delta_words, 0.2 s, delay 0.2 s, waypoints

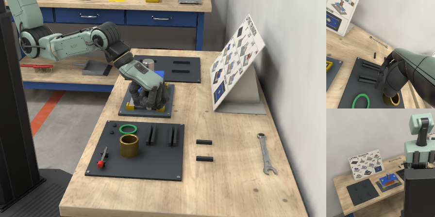R -34 559 1030, 4 100 -4, 92 -5 -39, 4, tips 22 39 128, 24 70 130, 8 54 75, -13 52 67. Base. Camera 1512, 1 47 88, 100 -1 0

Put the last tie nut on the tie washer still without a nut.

R left 3 up 1 away 39 tipaway 1 ccw 10 close 4t501505497i501495497m500500501r500500500 B500500500
